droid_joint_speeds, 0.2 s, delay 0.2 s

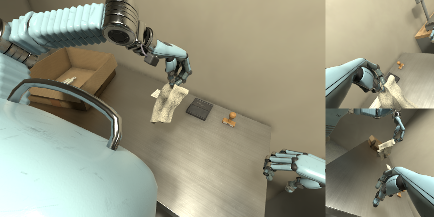R joints 58 92 -44 79 142 -79 -74, 498 -331 1020, 1 1 -100, 25 97 1, 36, tips 16 63 127, 25 116 128, 7 116 127, -11 117 123, -28 119 106. L joints 115 76 -67 114 87 -71 50, 533 75 1190, 1 -1 -100, -93 36 -1, 0, tips 15 -80 126, 25 -92 127, 7 -94 127, -11 -90 122, -28 -93 106. Torso joints 329. Camera 135 -91 1462, 66 33 -68, 51 -85 9

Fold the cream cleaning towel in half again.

[0.01, -0.03, 0.00, -0.09, -0.01, -0.07, -0.05, 0.67, 0.000, 0.000, 0.000, 0.000, 0.000, 0.000, 0.000, 0.000, 0.000, 0.000, 0.000, 0.000, 0.000, 0.000, 0.000, 0.02, -0.02, 0.00, 0.01, -0.03, -0.05, 0.09, 1.00, 0.000, 0.000, 0.000, 0.000, 0.000, 0.000, 0.000, 0.000, 0.000, 0.000, 0.000, 0.000, 0.000, 0.000, 0.000, 0.000]
